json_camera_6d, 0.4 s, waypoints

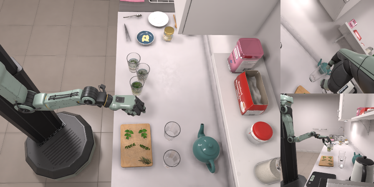R -12 95 1199, 49 59 64, 87 -28 -41, 24, tips 20 26 149, 20 86 150, 8 52 90, -13 48 80. Camera 1297, 3 -46 -89
{"arm": {"position": [-0.012, 0.095, 1.199], "rotation": [0.059, -0.760, 0.647, 0.869, -0.280, -0.408], "gripper": 0.024, "thumb": [0.020, 0.026, 0.149], "index": [0.020, 0.086, 0.150], "middle": [0.008, 0.052, 0.090], "ring": [-0.013, 0.048, 0.080]}}

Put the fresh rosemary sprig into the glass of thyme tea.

{"arm": {"position": [0.004, 0.191, 1.196], "rotation": [-0.236, -0.506, 0.830, 0.780, -0.607, -0.148], "gripper": 0.024, "thumb": [0.020, 0.026, 0.149], "index": [0.020, 0.086, 0.150], "middle": [0.008, 0.052, 0.090], "ring": [-0.013, 0.048, 0.080]}}
